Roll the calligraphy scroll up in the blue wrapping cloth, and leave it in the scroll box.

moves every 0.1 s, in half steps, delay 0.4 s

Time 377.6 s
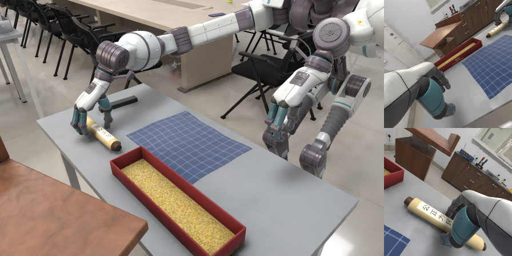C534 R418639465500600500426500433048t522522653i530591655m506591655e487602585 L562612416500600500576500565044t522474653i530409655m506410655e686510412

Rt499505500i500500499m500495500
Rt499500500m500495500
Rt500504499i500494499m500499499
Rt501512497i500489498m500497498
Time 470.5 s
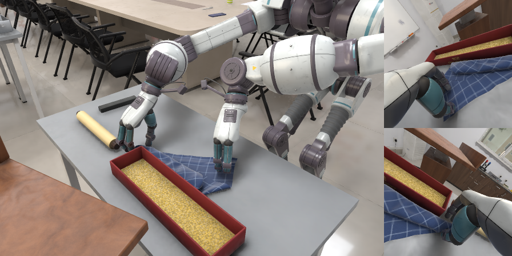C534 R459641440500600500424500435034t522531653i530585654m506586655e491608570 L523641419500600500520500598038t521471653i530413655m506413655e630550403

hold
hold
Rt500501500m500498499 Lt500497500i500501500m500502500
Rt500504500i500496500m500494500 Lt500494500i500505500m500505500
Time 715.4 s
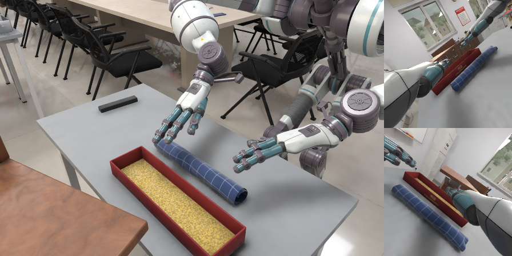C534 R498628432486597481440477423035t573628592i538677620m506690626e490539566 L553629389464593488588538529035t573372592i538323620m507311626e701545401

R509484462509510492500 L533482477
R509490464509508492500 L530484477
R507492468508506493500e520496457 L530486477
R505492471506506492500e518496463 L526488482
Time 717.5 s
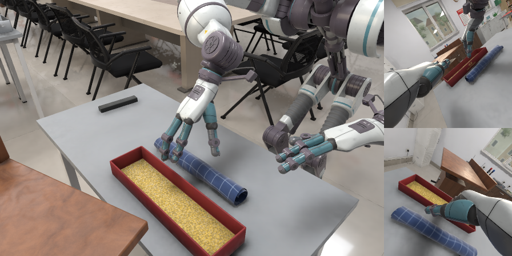C534 R503620413500600500425500433082t581540647i531638650m506647651e501534541 L572619376464593488588538529035t573372592i538323620m506311626e717532410

R500506500t498509501i500491501m500493500
R502510501t500511501i500489501m500490500
R502512501t500511500i500490500m500489500
R499514502t500511500i500490500m500489500
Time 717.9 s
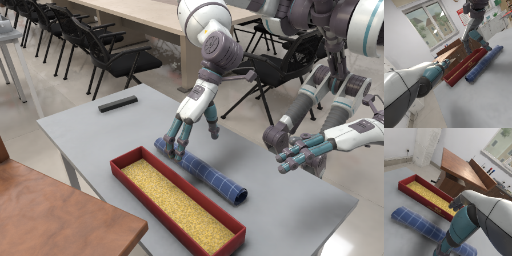C534 R503620413500600500425500433119t522488652i530629654m506630655e501534541 L572619376464593488588538529035t573372592i538323620m506311626e716532410

R499516502t500511500i500490500m499490500
R500518500t500506500i500495500m499490500
R500520500t500505500i500496500m500495500
R500522500i500496500m500495500
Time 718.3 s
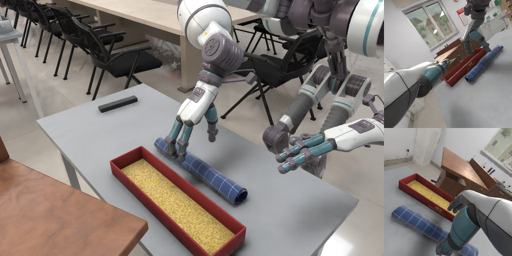C534 R503622413500600500425500433097t522500653i530616655m506620655e501535540 L572619376464593488588538529035t573372592i538323620m506311626e716532410

R500524500t500503500i500498500m500499500e502506494
R500522500t500511500i500493500m500496500
R500520500t500501500i500499500m500499500
R500520500t500497500m500499500
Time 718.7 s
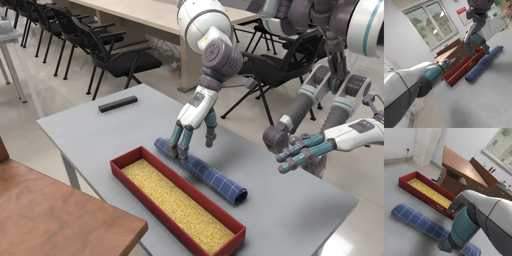C534 R503626413500600500425500433076t522511653i530607655m506607655e501538540 L572619376464593488588538529035t573372592i538323620m506311626e717532410

R500524500
R500522500
R500520500
R502520501
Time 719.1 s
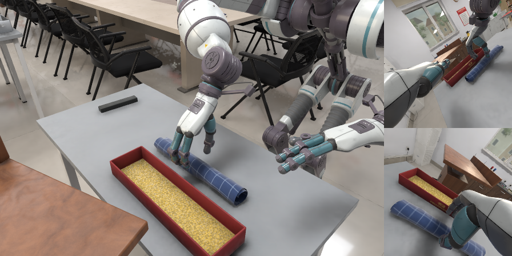C534 R503631413500600500425500433067t522516653i530602655m506604655e501539539 L572618376464593488588538529035t573372592i538323620m506311626e716532410

R500520500
R500518500e502504494
R500516500
R500512500
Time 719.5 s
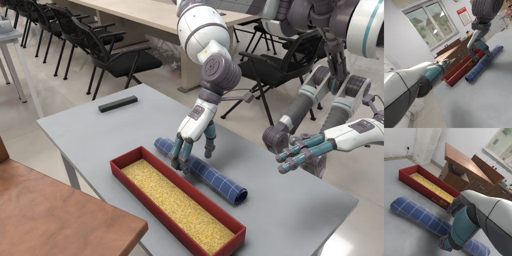C534 R503635413500600500425500433072t521512653i530604655m506604655e500542538 L572619376464593488588538529035t573372592i538323620m506311626e716532410

R500512500
R498508499
hold
R500502500
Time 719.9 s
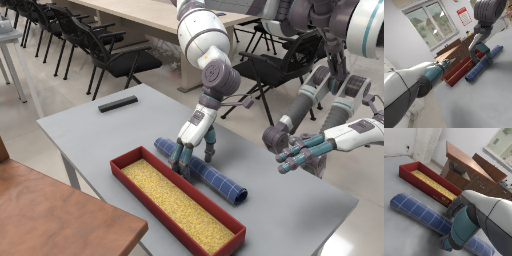C534 R503639413500600500425500433071t521512653i530604655m506604655e500544537 L572619376464593488588538529035t573372592i538323620m506311626e716532410

hold
hold
R502502501
R502506501
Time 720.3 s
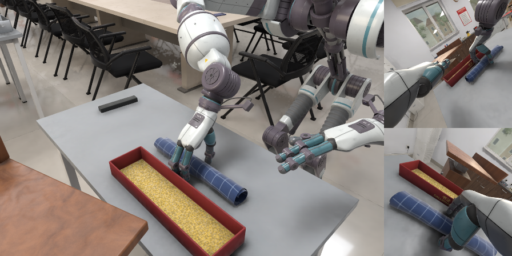C534 R503641413500600500425500433072t521512653i530604655m506604655e500544537 L572619376464593488588538529035t573372592i538323620m506311626e716532410

R502506501
hold
hold
Rt500502500i500498500m500498500
Rt500505500i500495500m500495500
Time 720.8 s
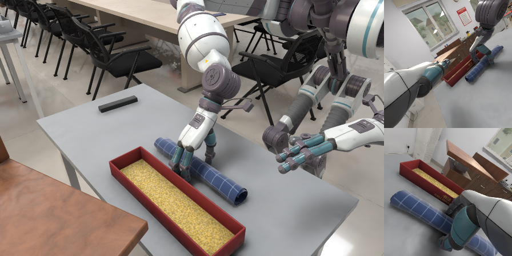C534 R503641413500600500425500433072t521512653i530604655m506604655e500545537 L572619376464593488588538529035t573372592i538323620m506311626e716532410

Rm500495500
Rt500505500i500495500m500495500
Rt500504500i500495500m500495500
Rt500504500i500495500m500494500
Rt500504500i500495500m500494500
Rt500504500i500495500m500494500
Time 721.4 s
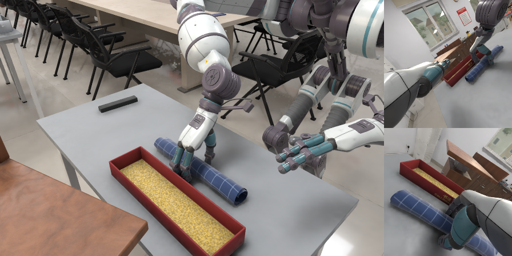C534 R503641413500600500425500433063t522516653i530599655m506600655e500545537 L572619376464593488588538529035t573372592i538323620m506311626e716532410

Rt500504500i500494500m500494500
Rt500504500i500494500m500494500
Rt500504500i500494500m500494500
Rt500504500i500494500m500494500
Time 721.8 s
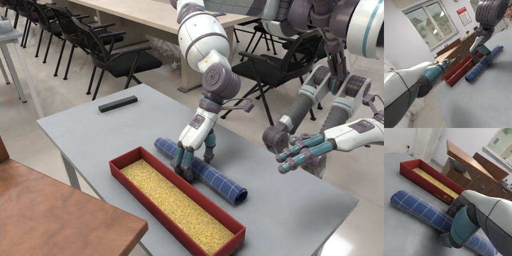C534 R503641413500600500425500433051t522521653i530593655m506592655e500545537 L572619376464593488588538529035t573372592i538323620m506311626e716532410

Rt499505500i500494500m500494500
Rt499505500i500494500m500494500
Rt500502499i500493499m500493499
Rt500502499i500492499m500497499
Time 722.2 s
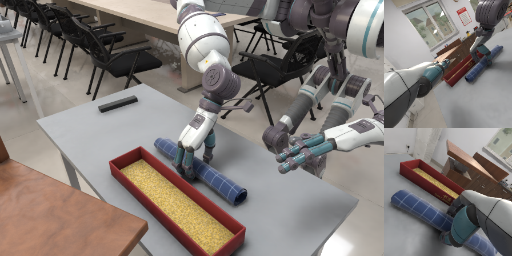C534 R503641413500600500425500433039t522525653i529585655m506585655e500545537 L572619376464593488588538529035t573372592i538323620m506311626e716532410

Rt500508499i500495499m500497498
Rt501515498i500493498m500496498
Rt501521497i500490497m500494498
hold
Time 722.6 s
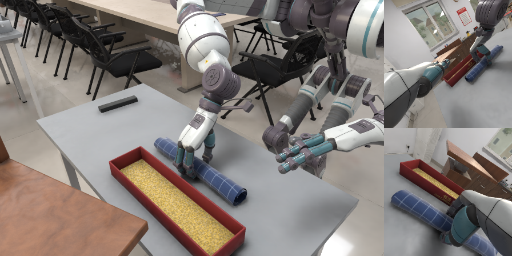C534 R503641413500600500425500433038t521523654i530581655m506581656e500545537 L572619376464593488588538529035t573372592i538323620m506311626e716532410

hold
hold
R500498500
R500494500
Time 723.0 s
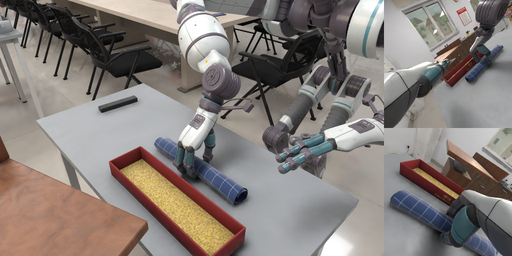C534 R503641413500600500425500433036t521524654i530580655m505581655e500545537 L572619376464593488588538529035t573372592i538323620m506311626e716532410

R500492500
R500488500
R500488500
R500486500
R500484500
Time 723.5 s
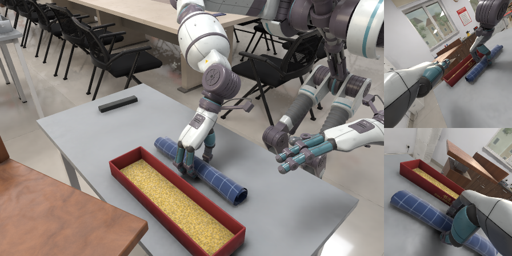C534 R503641413500600500425500433036t521525654i530581655m505581655e500545537 L572619376464593488588538529035t573372592i538323620m506311626e716532410

R500484500i500489497
R500486500e503488500
R500486500e505486496
R498486499
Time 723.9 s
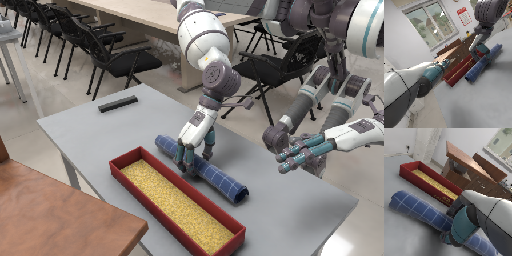C534 R503638413500600500425500433036t521525654i530581655m505581655e500543538 L572619376464593488588538529035t573372592i538323620m506311626e716532410

R499490502
R498486499
R502488501
R502490501
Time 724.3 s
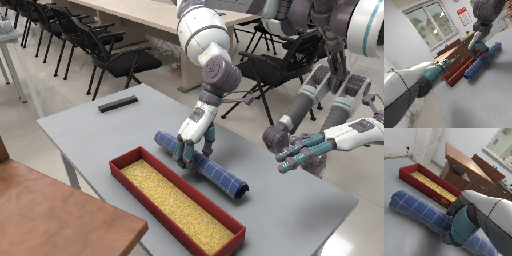C534 R503635413500600500425500433036t521525654i530581655m505581655e500541538 L572619376464593488588538529035t573372592i538323620m506311626e716532410

R500492500
hold
hold
hold
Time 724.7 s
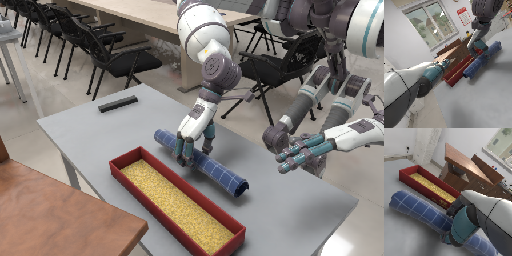C534 R503633413500600500425500433036t521525654i530581655m505581655e500540539 L572619376464593488588538529035t573372592i538323620m506311626e716532410

hold
hold
R501498498
R501492498
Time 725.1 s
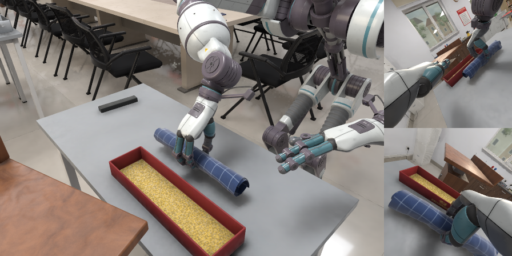C534 R503633413500600500425500433036t521525654i530581655m505581655e500540539 L572619376464593488588538529035t573372592i538323620m506311626e716532410

R500484497
R495478496
R495478494
R495478494
R496478492e505488496
R494478491e508486493
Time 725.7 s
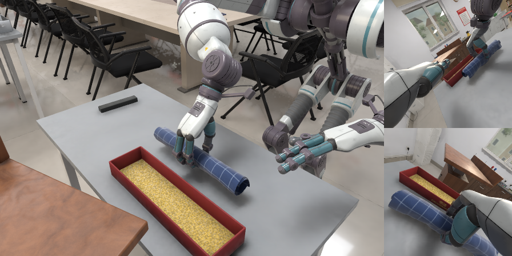C534 R503631413500600500425500433036t521525654i530581655m505581655e501539539 L572619376464593488588538529035t573372592i538323620m506311626e716532410

R494478488
R492484487
R491484483
R487488480
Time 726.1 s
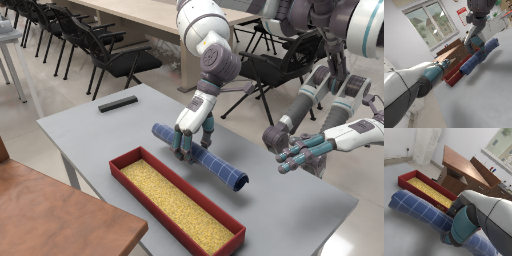C534 R501626411500600500425500433036t521525654i530581655m505581655e502537538 L572618376464593488588538529035t573372592i538323620m506311626e716532410

R484490478
R482492474
R483492472
R483492469e514504475
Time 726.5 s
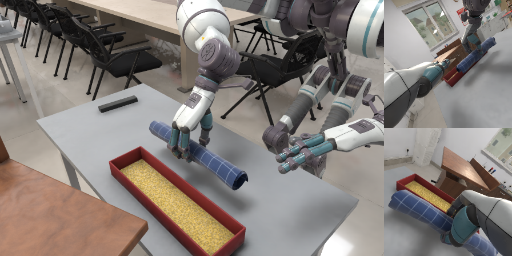C534 R500623408500600500425500433036t521525654i530581655m505581655e503537536 L572619376464593488588538529035t573372592i538323620m506311626e716532410

R482492471
R483494469
R482498471500502500500
R482500471
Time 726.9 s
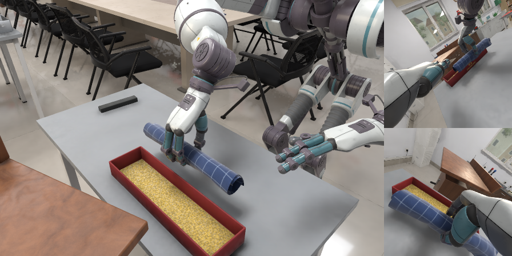C534 R496621402500600500425500433036t521525654i530581655m505581655e505539532 L572619376465593488588537529035t573372592i538323620m506311626e716532410

R483502469
R483502469
R483504469499500502500e519514472
R483504472
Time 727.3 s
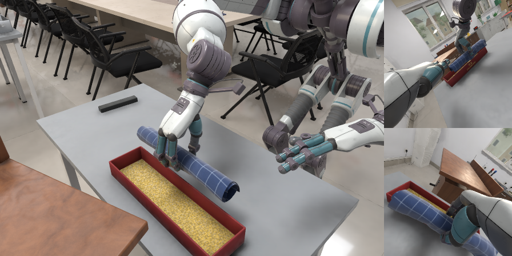C534 R493620396501600500425501434036t521525654i530581655m505581655e507542527 L572619376464593488588538529035t573372592i538323620m506311626e716532410

R487504475
R487506480
R489510484
R491512488
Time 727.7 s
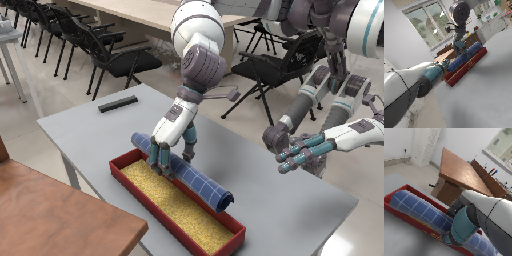C534 R488621389501600501425501434036t521525654i530581655m505581655e512546520 L572619376465593488588537529035t573372592i538323620m506311626e716532410

R493514492
R496516495
R496518495
R498518496
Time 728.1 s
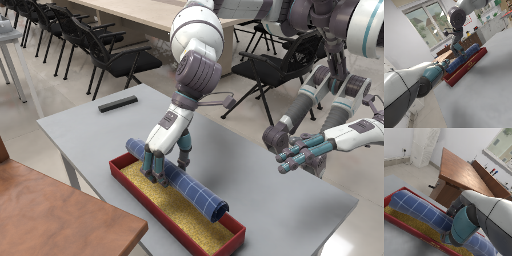C534 R486623385501600500425501434036t521525654i530581655m505581655e514550516 L572619376464593488588538529035t573372592i538323620m506311626e716532410

R500516497
hold
R501500498
hold
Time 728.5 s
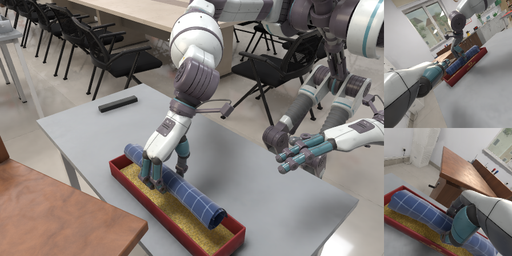C534 R485627383500600500425500434036t521525654i530581655m505581655e514553515 L572619376464593488588538529035t573372592i538323620m506311626e716532410

hold
hold
hold
hold
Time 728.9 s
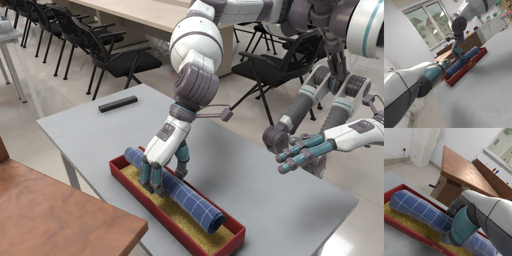C534 R485629383500600500425500434036t521525654i530581655m505581655e515554515 L572619376464593488588538529035t573372592i538323620m506311626e716532410

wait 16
R500502500
R500504500
R500508500e502500497
R500508500e502500497
R500510500e502502497
R499512502
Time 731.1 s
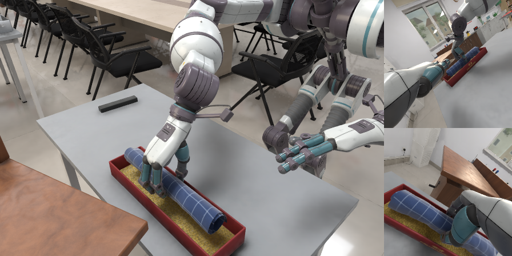C534 R485629383500600500425500434036t521525654i530581655m505581655e515554514 L572619376464593488588538529035t573372592i538323620m506311626e716532410

R500510500
R500508500
R500506500
R499504502
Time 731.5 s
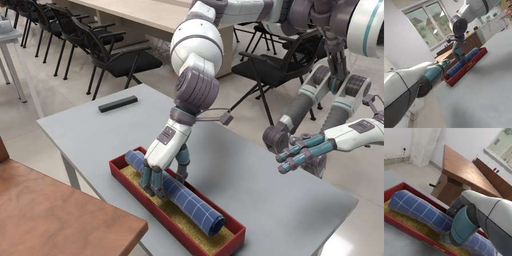C534 R485632383500600500425500434036t521525654i530581655m505581655e515555514 L572619376464593488588538529035t573372592i538323620m506311626e717532410

R499502502
hold
hold
hold
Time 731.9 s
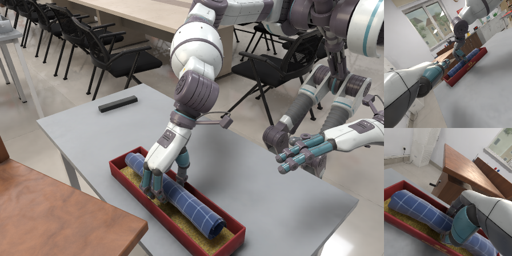C534 R485634383500600500425500434036t521525654i530581655m505581655e515556514 L572619376464593488588538529035t573372592i538323620m506311626e717532410

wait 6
R502500501
Rt501515498i500494498m500496498
R502500501t500509499i500501499m500502499
R503500502t500505499i500505499m500505499
Ri500505499m500505499
hold
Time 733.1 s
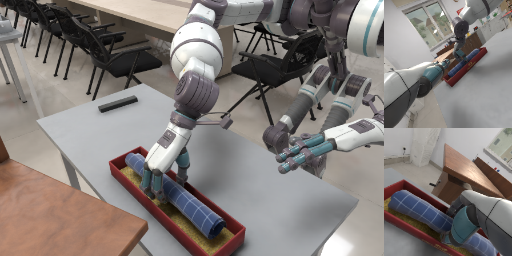C534 R485634383500600500425500434036t521525654i530581655m505582655e515556514 L572619376464593488588538529035t573372592i538323620m506311626e717532410

Rm501502500
Rt500502500
Rt500503500m501500500
R501500498t500507499i500497500m500498500
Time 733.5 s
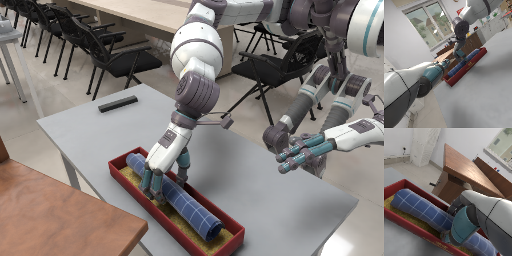C534 R485634384500600500425500434038t522528653i530587654m505587654e514556514 L572619376464593488588538529035t573372592i538323620m506311626e717532410

Rt501511498i500494499m500496499
hold
Rt500508499i500495499m500497499
Rt500506499i500496500
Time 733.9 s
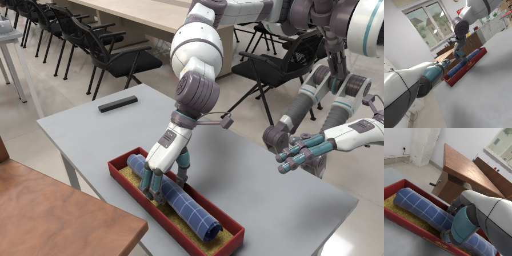C534 R485634384500600500425500434038t522529653i530588654m506587654e514556514 L572619376464593488588538529035t573372592i538323620m506311626e716532410

R499498502t500502500i500499500m500500499
Rt500498500i500502500m500502500
Rt499497500i500502500m500503500
Rt499496500i500502500m500504501
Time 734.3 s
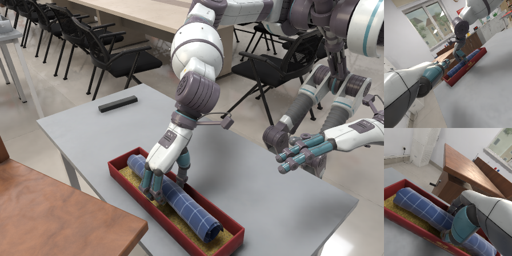C534 R485634383500600500425500434038t522529653i530588654m506587654e515556514 L572619376464593488588538529035t573372592i538323620m506311626e717532410

hold
Rt499495500m500505501
hold
Rt499494500
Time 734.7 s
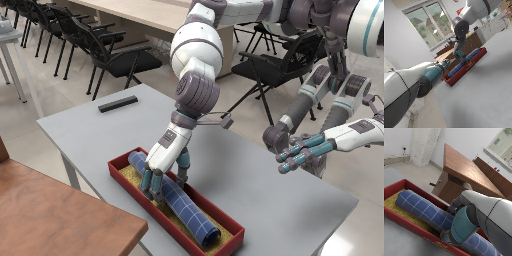C534 R485634383500600500425500434040t522529653i530590655m506587654e515556514 L572619376464593488588538529035t573372592i538323620m506311626e717532410

Rt499493500m499506500
hold
Rt499492501i499499500m499507501
Rt499492501
